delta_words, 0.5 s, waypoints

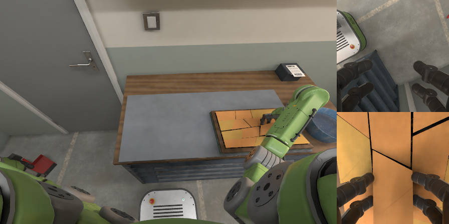R 515 648 332, 1 100 0, -12 0 99, 50, tips 18 -33 147, 18 33 146, -18 33 146, -18 -33 146. L -533 602 102, 0 100 0, -90 0 44, 56, tips 18 36 146, 18 -36 146, -18 -36 147, -18 37 147. Base. Head -3 56. Camera 720, 0 83 56, 100 0 0

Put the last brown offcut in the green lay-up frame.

R right 1 down 3 tipaway 0 open 4t500498500i500502500m500501500r500499500 L right 1 up 1 open 1t500499500i500499500m500500500r500500500 B500500500
